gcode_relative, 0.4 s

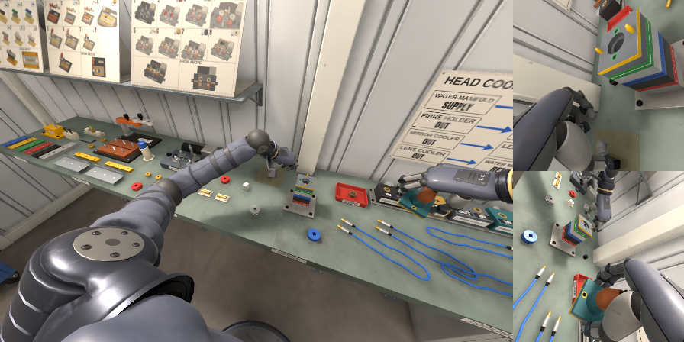R 563 -143 199, 30 5 -95, 20 97 12, 52, tips 15 13 124, 24 80 125, 6 80 126, -10 43 56, -22 42 51. L 604 239 77, 24 21 -95, -74 68 -4, 19, tips 17 -23 106, 17 -71 108, 6 -44 74, -10 -40 66, -21 -39 59. Base. Head 33 42. Camera 121 45 536, 62 41 -67, 55 -84 0

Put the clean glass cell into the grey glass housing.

T1 G91 G1 X0.0 Y0.0 Z0.0 A0.0 B0.0 C0.0 S36.5
T2 G91 G1 X-63.9 Y68.5 Z-0.2 A0.0 B0.0 C9.1 S19.6
